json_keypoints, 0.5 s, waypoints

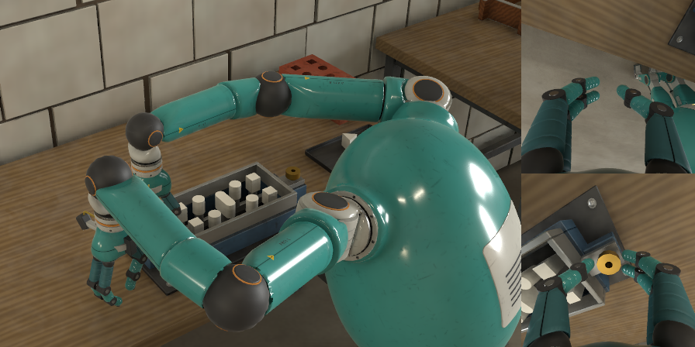R 466 212 942, 0 0 -100, 74 67 0, 39, tips 0 -29 146, 12 27 147, -12 28 147. L 347 459 1029, -1 0 -100, -15 -99 0, 24, tips 0 21 146, 12 -20 146, -12 -20 147. Base. Camera -391 1312 2059, 39 -72 -58, -87 -49 2
{"right": {"points": [466.0, 211.8, 1061.8, 444.3, 192.3, 941.7, 487.9, 232.1, 941.8], "thumb": [0.0, -28.7, 146.1], "index": [11.5, 27.3, 146.7], "middle": [-11.5, 27.6, 146.7]}, "left": {"points": [347.6, 459.4, 1149.0, 343.4, 437.6, 1029.0, 350.1, 480.8, 1028.9], "thumb": [0.0, 20.9, 145.7], "index": [11.5, -19.9, 146.4], "middle": [-11.5, -19.9, 146.5]}, "base": [0.0, 0.0, 0.000]}

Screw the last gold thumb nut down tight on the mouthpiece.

{"right": {"points": [466.2, 212.6, 1061.9, 448.4, 190.2, 942.0, 483.5, 233.9, 941.8], "thumb": [0.0, -25.6, 145.5], "index": [11.5, 24.9, 146.7], "middle": [-11.5, 25.2, 146.6]}, "left": {"points": [347.4, 459.2, 1149.1, 343.2, 437.4, 1029.1, 349.9, 480.6, 1029.0], "thumb": [0.0, 20.6, 144.9], "index": [11.5, -20.7, 145.8], "middle": [-11.5, -20.8, 145.9]}}
